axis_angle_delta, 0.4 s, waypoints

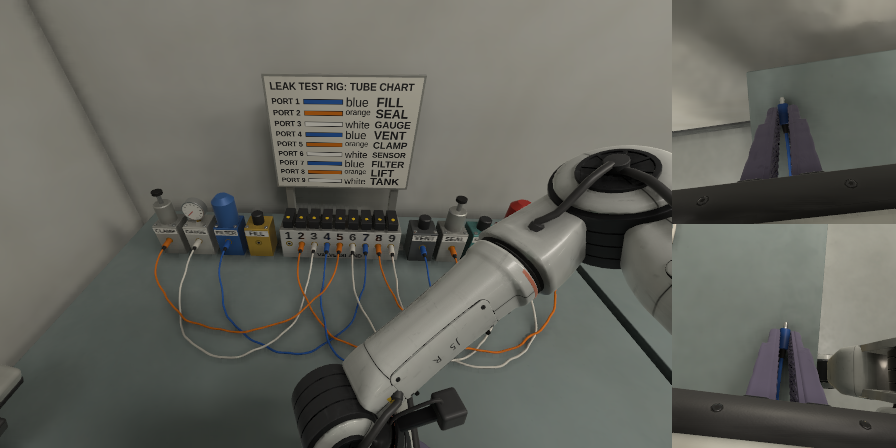R 243 -138 21, -3 -54 -84, -100 5 0, 11. L 272 513 21, 3 54 -84, 100 -5 0, 11. Base. Head 0 38. Camera 156 0 520, 79 0 -62, 0 -100 0

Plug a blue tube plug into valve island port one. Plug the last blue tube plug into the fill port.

right position: 3.0 0.6 3.2; rotation: 0.07 0.02 1.00 3.0; gripper: 0.0
left position: 2.9 -0.4 2.9; rotation: 0.16 -0.02 -0.99 2.6; gripper: 0.0
base: 0.0 0.0 0.0
head: 0.1 0.0
